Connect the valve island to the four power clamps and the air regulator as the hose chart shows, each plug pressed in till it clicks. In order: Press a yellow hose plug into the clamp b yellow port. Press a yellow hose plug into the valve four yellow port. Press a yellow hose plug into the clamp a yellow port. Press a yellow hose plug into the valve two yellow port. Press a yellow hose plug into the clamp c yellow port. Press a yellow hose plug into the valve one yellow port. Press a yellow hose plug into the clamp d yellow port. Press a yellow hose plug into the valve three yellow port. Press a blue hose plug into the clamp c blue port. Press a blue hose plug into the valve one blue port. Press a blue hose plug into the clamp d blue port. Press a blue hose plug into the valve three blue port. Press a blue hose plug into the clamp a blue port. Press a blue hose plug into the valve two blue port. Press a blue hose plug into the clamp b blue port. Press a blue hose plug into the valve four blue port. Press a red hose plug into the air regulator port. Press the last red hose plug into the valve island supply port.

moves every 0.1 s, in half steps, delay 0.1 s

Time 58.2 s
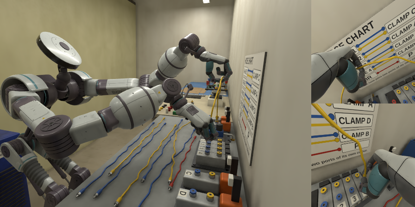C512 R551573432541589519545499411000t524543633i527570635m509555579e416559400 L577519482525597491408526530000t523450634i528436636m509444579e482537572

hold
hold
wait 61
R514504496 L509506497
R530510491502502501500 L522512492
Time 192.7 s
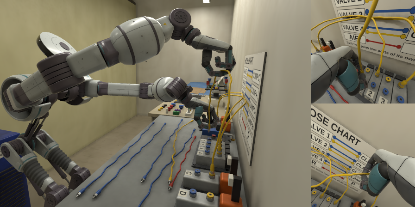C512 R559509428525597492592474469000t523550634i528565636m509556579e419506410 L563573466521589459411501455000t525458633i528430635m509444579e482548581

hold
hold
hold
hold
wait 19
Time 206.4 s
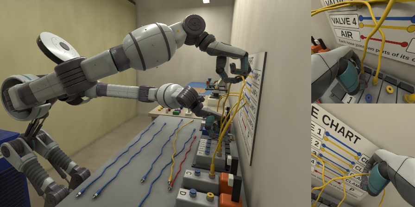C512 R571515423525597492592474469000t523550634i528564636m509556579e427509420 L575583464521589460411501455000t525457633i529430635m509444578e482552573

Rt501506497 Lt502488495i501511494
Rt500498502i499502502m500499503 L502496501t501496498i499504498
R497500501501500503500t497484509i497518507m500500507 L501494503t501501500i497499500
R497500501503500505500t498471512i495527512m500497511 L499494504t501501500i499499500
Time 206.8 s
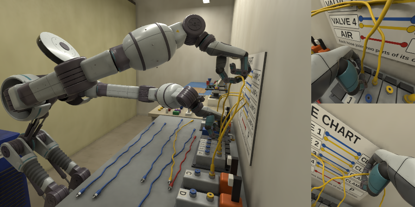C512 R571515423524597492592475469000t523547637i527568638m509555581e427509420 L576583464521589460411501455001t524458633i529430636m509444578e482552573

R497500503503498505500t499472509i495531509m500499510 L499492504t501501500i500499500
R494500504502498507500t500479505i497521505m499500507 L496492505t501501499i500499499
R494502500501500509500m499501504 L496494505t501503499i500496499
R494500500503500509500m500501502 L496494505t500506500i499491499m500501504
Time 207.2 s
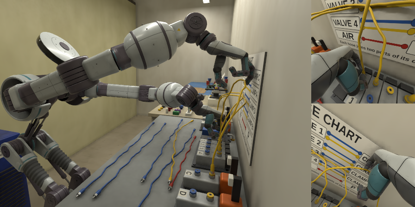C512 R569515423519598494593480470039t521518646i522600648m508554592e429508423 L575581465522589459411501455004t525460633i529428635m509444578e482551574

R495500503503500509500 L496492505t499504500i498493500m500502508
R492500504502500511500 L496490507t499501500m500502509
R493498502502500511500t499500500 L495488509m500501509
R495478503t500499500 L488488511m500499507
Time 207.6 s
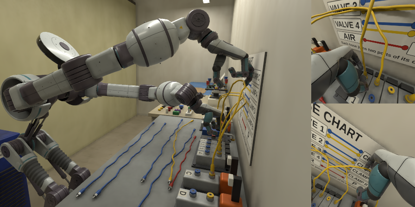C512 R568515424510599497595489469041t521516647i522600648m509555593e431506429 L574579466522589459411501455009t524463633i527421635m509447589e482550576

R495456503t501500500 L477488511
R493432502t501500500 L465484516
R492418504 L458480518m500500501e502488532
R477430511 L458482519
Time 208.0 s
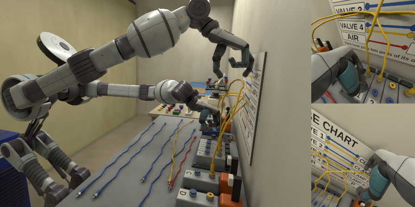C512 R566502424510599497595489469041t522516647i522600648m509555593e433498440 L567576469522589460411502455009t524463633i527421635m509445592e482550582

R458456518e470478450 L458484518
R449474508 L458490513501500503500
R440488509502498501500 L454490510
R428502520502496501500 L449494519504502501500
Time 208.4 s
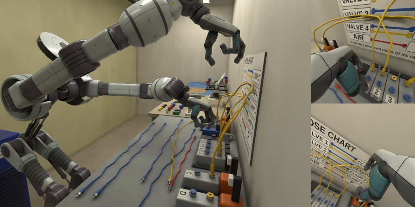C512 R554495428511599497595489470041t522516647i522600648m509555593e424496426 L556573473522589460411501455009t524463633i527421635m509446592e482549589

R419516528500492500500 L448498523506506502500e497494535
R409528531500488500500 L450504523508512503500e496494537
R406542528503484499500 L454510523512518502500e496498537
R411558519502482501500 L462518519515522501500e497498535
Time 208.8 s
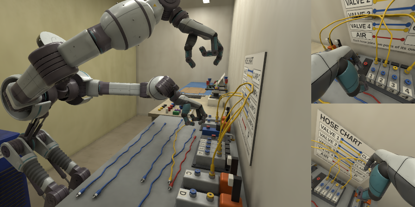C512 R537500434514599496596486477041t522516647i522600648m509555593e411502403 L547573478519591463407504462009t524463633i527421635m509446592e481549597

R423572508503484503500 L470516515515524501500
R440584497503486505500e450550437 L473516516514522503500
R452596486502488507500e453552444 L473516518514522503500
R456600481504490508500e456556449 L473516518515522501500
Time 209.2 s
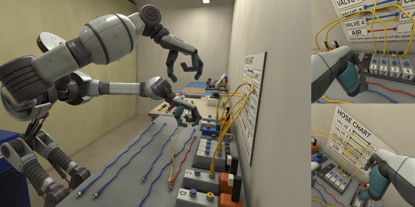C512 R524517434513599497598487487041t522516647i522600648m509555593e399513388 L540577482513595470402507479009t524463633i527421635m509446592e481548603

R456600479504490508500e455556453 L473516518515522501500
R457600477502488507500e455554457 L471518516515522501500
R458596480502488507500e454550461 L471516516515522501500
R458598482502490507500e455546466 L471516516514522503500
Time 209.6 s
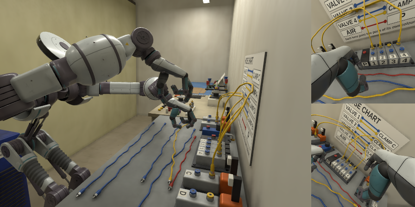C512 R514538429509600499600491495041t522516647i522600648m509555593e389525379 L533581486509597479400509497009t524463633i527421635m509446592e479548609

R460596480502490507500 L471514518512522502500
R458596480500490506500 L471514518513522500500
R458596480500490506500 L470516515515522501500
R458596480503490505500e449542475 L471516516515522501500
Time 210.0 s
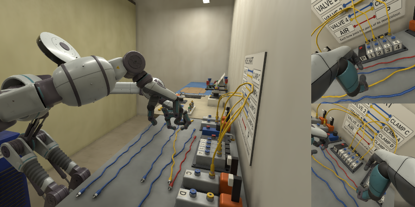C512 R505559425505600499600495503041t522516647i522600648m509555593e379535372 L527584490507599488401508514009t524463633i527421635m509446592e478547614

R460594480503490505500e449536476 L473516516513520500500
R462588481501490504500e454534480 L477512513510518501500
R467578485501492504500e463528485 L480510510510514501500e496492511
R475562487501494504500 L487506508508510501500e497488509
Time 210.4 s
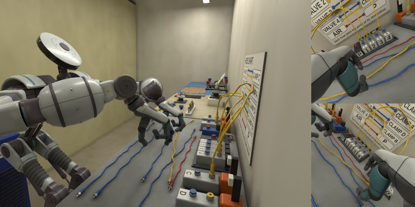C512 R496579421501600500599499510041t522516647i522600648m509555593e369542368 L521587493506600497404507529009t524463633i527421635m509446592e477547617

R482540492501496504500 L489506507506508502500
R491522497
hold
hold
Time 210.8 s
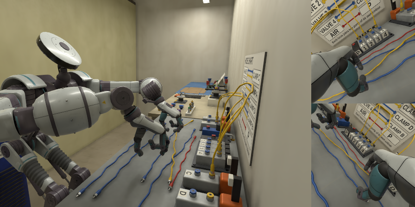C512 R494584420500600500599500512041t522516647i522600648m509555593e366544367 L520588494505600499405505531009t524463633i527421635m509446592e477546618

hold
L505512491500496500500
L513526481500490500500
L518538477500488500500
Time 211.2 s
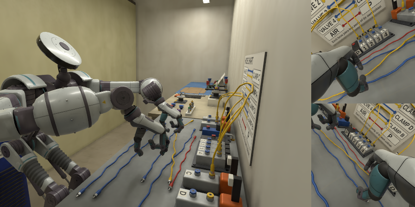C512 R494583420500600500599500512041t522516647i522600648m509555593e367544367 L521591492505600499404505528009t524463633i527421635m509446592e478547615

L518542479501488498500
L511542485501492498500
L507536492498496499500e502514488
L503526497e499510496
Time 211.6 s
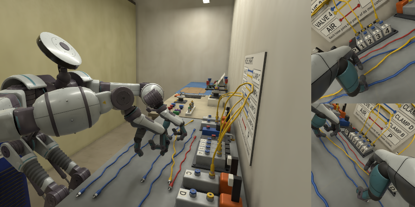C512 R494584420500600500599500512041t522516647i522600648m509555593e367544367 L524599488505600499403505522009t524463633i527421635m509446592e479552610

L500520500e499504502
Le500504500
L500504500
Lt500499501
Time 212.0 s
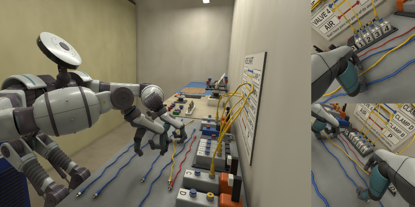C512 R494583420500600500599500512041t522516647i522600648m509555593e367544367 L524602488505600498403505522009t524463633i527421635m509446592e479553610

Lt501499501
Li500502500
Lt500495500i500505500
hold
Li500505500
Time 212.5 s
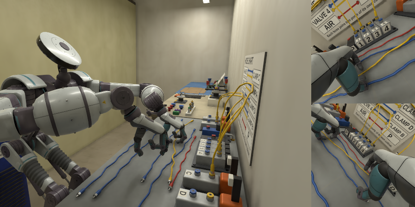C512 R494583420500600500599500512041t522516647i522600648m509555593e367544367 L524601488505600498403505522005t524460633i527425635m509446592e479552610

L502502501t500496500i500505500
Li501505500
Lt501496500i501505500
Lt500496500i500505500
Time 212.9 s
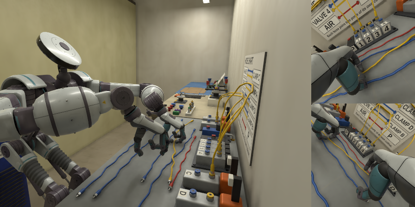C512 R494583420500600500599500512041t522516647i522600648m509555593e367544367 L524601488505600498403505522000t524457634i527431635m509446592e479552610

Lt500495500i500505500
Lt500495499i501505499
Lt500498499i501505499
Lt500497498i500503498
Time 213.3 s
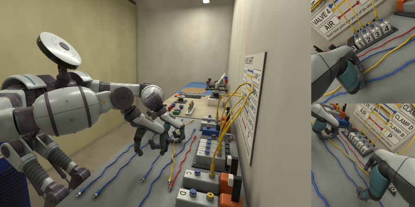C512 R494583420500600500599500512041t522516647i522600648m509555593e367544367 L524601488505600498403505522000t524455634i528434636m509446592e479552610

Lt501495497i501504497m500500497
L500504500t501494497i501504497m500501496
hold
Lm500500496
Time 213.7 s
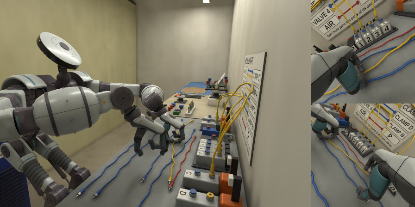C512 R494583420500600500599500512041t522516647i522600648m509555593e367544367 L524602488505600498403505522000t524455634i528435635m509446589e479553610

Lm500500496
Lm500500496
Lm500500496
Rt500501497i500498497 L502500501t501494497i501505497m500500496
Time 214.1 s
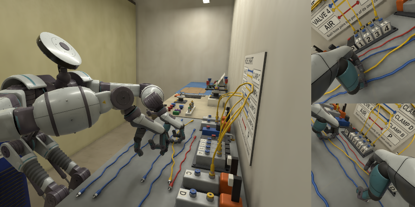C512 R494583420500600500599500512041t522516647i522600648m509555593e367544367 L524602488505600498403505522000t524455634i528435635m509446584e479553610

Rt501505491i501495491 L502490501t501491496i501507496m500500496
R501500503t502508487i502492488 L501478498m500499497
Rt502510490i502491491 L499460497i501507496m500499498
R501500503t501510494i502490495 L498444499m500499498e502470494
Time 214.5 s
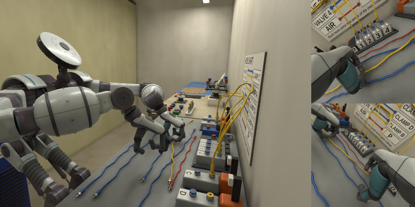C512 R494584420500600500599500512029t524524635i524592637m509555593e367544367 L525597488505600498403505522000t525453633i528435635m509445580e479551610

R501500503t500509498i501490499 L498428499501502498500m500499498e501458496
R501500504i501494499 L499414497501504498500m500499499e502456494
R501500504t500504500i500496500 L498404499502504501500e501454496
R501500504t500501500 L498398499501504503500e501448492
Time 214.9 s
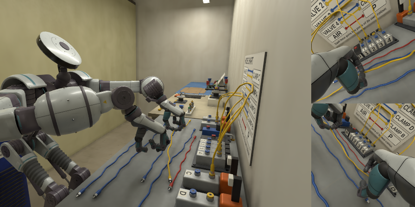C512 R494584421499600500599500512016t524533633i526583635m509555593e367544368 L524579488506600499403506524000t525453633i528435635m509444579e479542609

R503498505i500499500 L499392497500504500500e499444489
R501500504t500498500 L499392497500504500500e498448493
R501500504t501500499i501497499m500500499 L499392497500506500500e498450487
R501500504t501501500i500499500m499500500 L499394497e497448484
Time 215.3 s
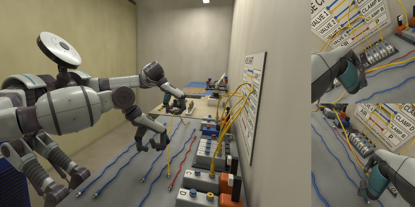C512 R495583422500600500599500511015t524532633i526581635m509555593e368544368 L524556488506600499404506528000t525453633i528435635m509444579e479530608

R503500503 L499404497500504500500e496452486
R501502503t500502501i500502501m500500501 L499414497500504500500e499458485
R501502503t500501500i500501500 L499432497502504501500e496464488
R501498503 L499440497
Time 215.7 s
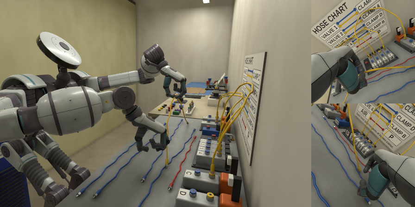C512 R495584423500600500599500512013t524534634i526581635m508555593e368544368 L523537487505600499405505530000t525453633i528435635m509444579e478521605

R501500503 L498458499
R501500503 L500472500
R501500503 L502488501
L502496501500502500500
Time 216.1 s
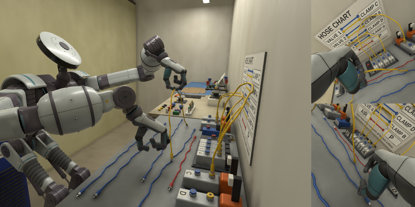C512 R495583423500600500599500512013t524535633i526581635m509555593e369544368 L523530487505600499405505531000t525453633i528435635m509444579e478517603

L500500500
hold
hold
hold
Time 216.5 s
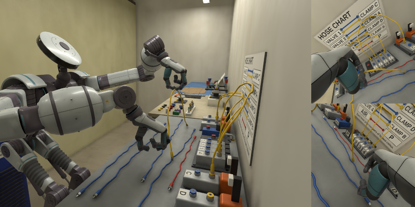C512 R495583423500600500599500512013t524535633i526581635m509555593e369544368 L523530487505600499405505532000t525453633i528435635m509444579e478517603

hold
hold
R516508510501498498500
R535516520502498494500
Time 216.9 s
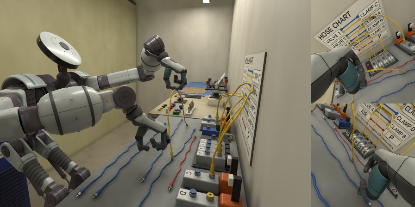C512 R496584424500600500599500512013t524535633i526581635m509555593e370544369 L523530487505600499405505532000t525453633i528435635m509444579e478518603

R551526530504498493500
R561528537504496493500
R566532541503496491500
R566536543503496491500e549518523
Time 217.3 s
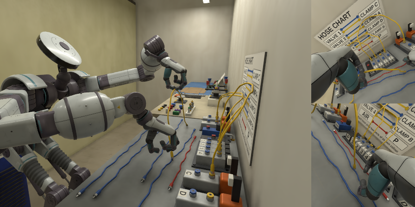C512 R509590432505600503599494515013t524535633i526581635m509555593e380549373 L523530487505600499405505532000t525453633i528435635m509444579e478517603

R549536542503498492500
R531534540502500494500
R513528532501500496500
R501520522
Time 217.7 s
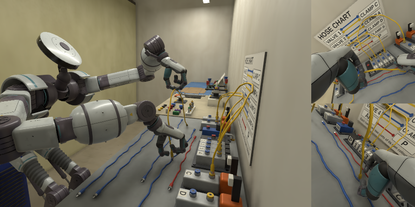C512 R517597440508600505598491516013t524535633i526581635m509555593e388552377 L523530487505600499405505532000t525453633i528435635m509444579e478518603

R499508510
hold
hold
R500502500
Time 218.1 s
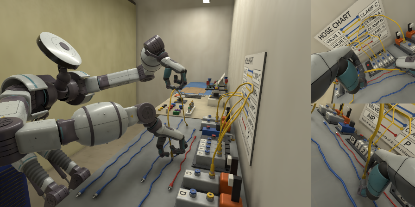C512 R517598442509599505598490516013t524535633i526581635m509555593e388553377 L523530487505600499405505532000t525453633i528435635m509444579e478518603

hold
hold
R498498499t500503500i500497500
R496498499t500505500i500495500
hold
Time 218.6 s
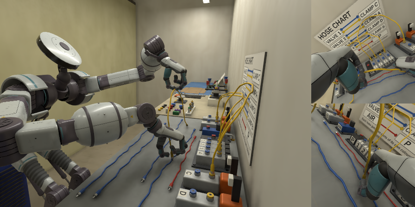C512 R517598442509599505598490516011t524536633i526580635m509555593e388553377 L523530487505600499405505532000t525453633i528435635m509444579e478518603

Ri501495500
Ri501495500
Rt500501500i501495500
Rt499502500i500495500
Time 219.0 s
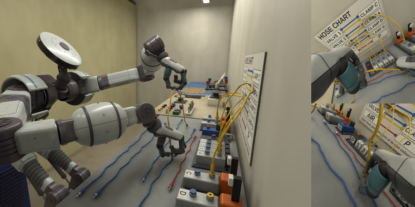C512 R517598441509599505598490516004t524540633i527574635m509555593e387553377 L523530487505600499405505532000t525453633i528435635m509444579e478518603

Rt500504500i500495500
Rt500504500i500495500
Rt500502499i500498499m500500499
Rt501505497i501495497m500500496
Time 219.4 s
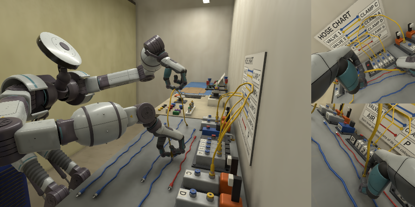C512 R517598442509599505598490516001t524541634i527570636m509555593e387553377 L523530487505600499405505532000t525453633i528435635m509444579e478518603

R500502500t501509495i502491494
Rt501510495m500500496
Rt501511496i502489495m500500496
Rm500500496
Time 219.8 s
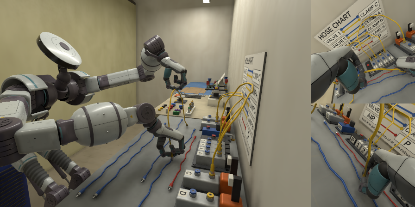C512 R517598441509599505598490516000t524542633i527570635m509555588e387553377 L523530487505600499405505532000t525453633i528435635m509444579e478518603

Rm500500496
R501498498i502489494m500500496 L501500498
R500486494503502499500 L499498489
R500470487503506499500m500500496 L499496478500498500500
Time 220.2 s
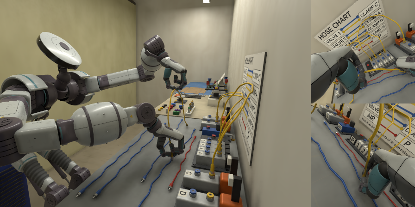C512 R517598441509599505598490515000t524542633i527569636m509555584e387553377 L523530487505600499405505532000t525453633i528435635m509444579e478518602

R501450479504510499500 L498492468
R503436472504514499500m500500497e495472496 L499490460499498497500
R503426459507518498500m500501498e486464491 L500488451
R505424449509524499500 L498488442501498498500
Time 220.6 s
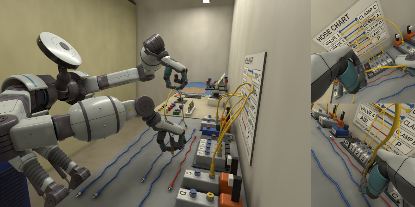C512 R517584435511599508599489504000t524542633i527569636m509555580e385547375 L523528478506600498405506530000t525453633i528435635m509444579e479515594

R506442432511528499500 L499486434501498498500e498478436
R507468418513532498500 L499484428499498497500e496474429
R507484411514534496500 L498484423499496497500e495482429
R507492411513534498500 L498484423e492482423
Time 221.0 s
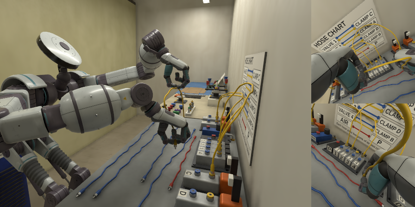C512 R519576421514598514598488483000t524542633i527569636m509556579e380545373 L523525465506600499404506529000t525453633i528435635m509444579e478511579

R506496413511534498500 L498482423501498498500
R506496413511534498500 L498482423499498497500
R506494413512534496500 L498482423499496497500
R507496411512534496500e487496494 L498484425
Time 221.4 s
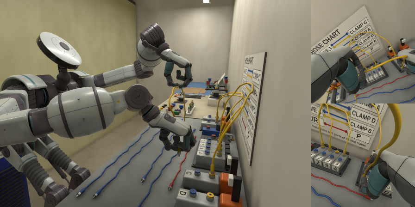C512 R520574400521595521589490455000t524542633i527569636m509556579e376547371 L523521446507600499404507526000t525453633i528435635m509444579e475508561

R506498413513534498500 L498484425499498496500e476482427
R505496415513534498500 L498484430499498496500e473480430
R505494417511534498500 L500484439e473482436
R505498423509532497500 L499490447499498497500
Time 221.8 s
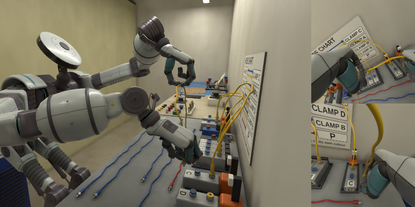C512 R522574383527593524576494436000t524542633i527569636m509556579e374546370 L522518432508600499403508525000t525453633i528435635m509444579e469504545

R505494434509526497500 L501490454
R505498447507522498500 L500492462499498497500e477482463
R503498461504516499500 L499492472e479476474
R502498475502512501500 L498492482e484478484
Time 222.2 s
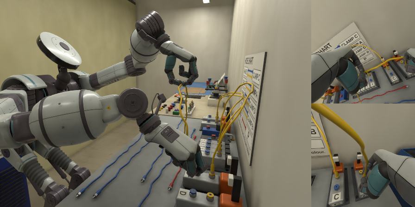C512 R523573369534591525563498422000t524542633i527569636m509556579e374546370 L522516423508600499403508523000t525453633i528435635m509444579e464500535

R500498487500506500500 L499496491
hold
hold
R502500501
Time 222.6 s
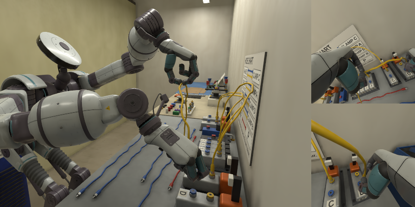C512 R523573367534591525560499420000t524542633i527569636m509556579e375546370 L522515421509600499403509523000t525453633i528435635m509444579e463499534

R504500499 L502502501
R516504497 L511508498
R531510496 L525516496
R544516494501502498500 L534524493
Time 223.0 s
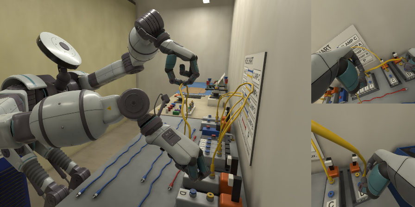C512 R526573366534591525560499420000t524542633i527569636m509556579e378546372 L525517420509600498403509523000t525453633i528435635m509444579e463500533

R549518491 L538526494
R543518491 L532524492
R534516494501500498500 L527520494
R518516496 L520514496
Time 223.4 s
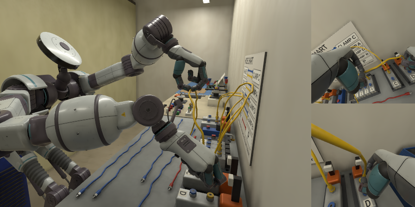C512 R535577365535590525560499420000t524542633i527569636m509556579e387548376 L531522419508600499403508523000t525453633i528435635m509444579e463504530

R507516498 L513508498
R501514498e496500499 L509506499
R500510500 L507506498
R500508500 L507504498
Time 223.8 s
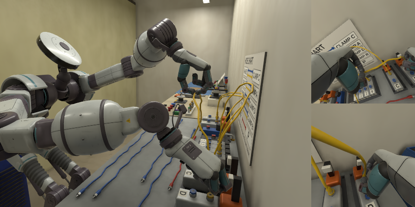C512 R537580364536590525560499420000t524542633i527569636m509556579e387549376 L534524418509600498403509523000t525453633i528435635m509444579e463505528

R500510500 L506504500
R500508500 L506504500
R498506499 L504504499
hold
